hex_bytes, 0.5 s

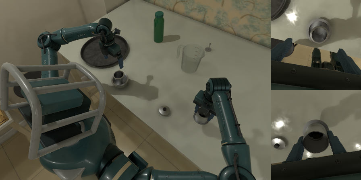R 249 699 352, 0 100 0, 74 0 -67, 54. L -171 630 654, 0 100 0, 74 0 -67, 110. Base. Camera 812, -7 81 58, 100 8 0

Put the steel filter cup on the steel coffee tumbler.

8027F67F980080080094F8008008008008008000008007E5832
